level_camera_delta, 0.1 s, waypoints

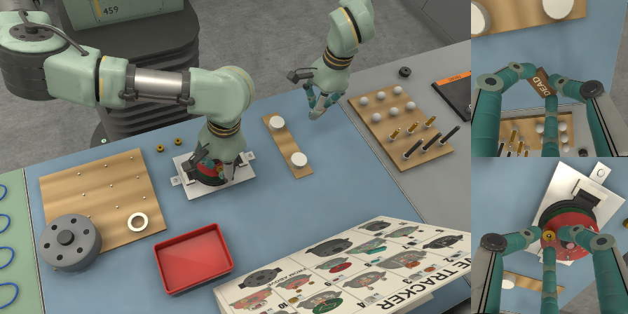R 20 647 360, 0 100 0, -32 0 95, 23, tips 0 -20 147, 17 10 147, -17 10 147. L 255 640 538, 0 100 0, -70 1 72, 27, tips 0 7 146, 27 -12 148, -26 -11 148. Base. Camera 721, 7 86 51, 100 -8 0

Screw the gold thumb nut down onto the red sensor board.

R500499500500408500499t500500499i500500500m501500499 L499500500500501501485t500498499i479505493m522503492 B500500500
